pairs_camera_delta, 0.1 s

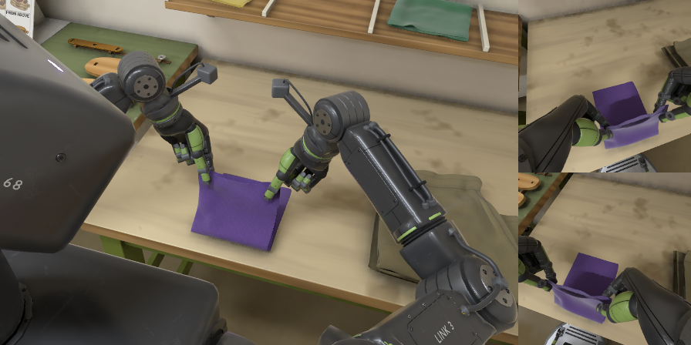R 22 35 831, -58 75 31, 27 -19 94, 0, tips 14 38 125, 16 53 126, 6 45 62, -10 43 56, -22 42 51. L -96 6 855, 30 94 15, -18 21 -96, 0, tips 15 -40 126, 18 -54 126, 6 -45 63, -11 -43 56, -22 -42 51. Base. Camera 696, 3 -73 -68

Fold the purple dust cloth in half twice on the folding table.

R: position x=+4 y=+2 z=+22 rotation rx=+0.4 ry=+0.0 rz=+0.0 grip=+1 thumb thumb_x=+2 thumb_y=+14 thumb_z=-5 index index_x=+3 index_y=-13 index_z=-5 middle middle_x=+0 middle_y=+0 middle_z=+1 ring ring_x=+0 ring_y=-1 ring_z=-1 little little_x=+0 little_y=+0 little_z=+0 | L: position x=+4 y=+2 z=+22 rotation rx=+0.4 ry=+0.0 rz=-0.1 thumb thumb_x=+2 thumb_y=-15 thumb_z=-5 index index_x=+1 index_y=+15 index_z=-6 middle middle_x=+0 middle_y=+0 middle_z=+0 ring ring_x=+0 ring_y=+0 ring_z=+0 little little_x=+0 little_y=+0 little_z=+0 | base forward=+0 left=+0 turn_left=+0.0
